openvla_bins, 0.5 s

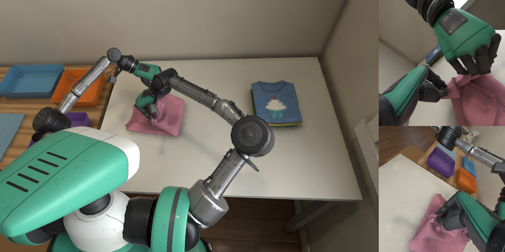R -147 -39 932, 16 55 82, -96 -10 25, 0, tips 14 37 124, 21 51 126, 2 49 126, -12 47 122, -28 49 109. L -123 -144 994, 30 55 78, -94 1 35, 0, tips 15 -38 126, 22 -53 127, 4 -54 126, -12 -47 122, -28 -49 109. Base. Camera 1642, -9 -54 -84

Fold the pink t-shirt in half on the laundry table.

103 129 141 132 124 140 0 128 128 128 128 128 128 128 128 128 128 128 128 128 128 128 103 128 140 125 148 132 0 128 128 128 128 128 128 128 128 128 128 128 128 128 128 128 128 128 128
